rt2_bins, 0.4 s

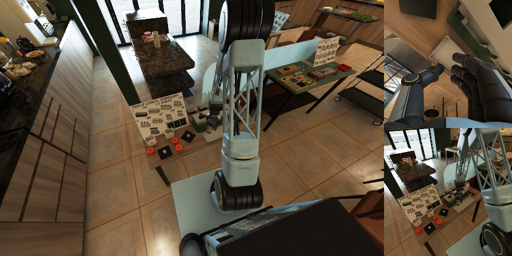R 537 -138 115, 3 -3 -100, 73 -68 4, 15, tips 0 -21 176, 30 18 178, 0 18 178, -30 18 178. Base. Camera 10 182 937, 57 -18 -80, -30 -96 0

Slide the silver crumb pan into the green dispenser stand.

0 127 143 105 128 129 70 228 128 128 128 128 128 128 128 128 128 128 128 128 128 128 128
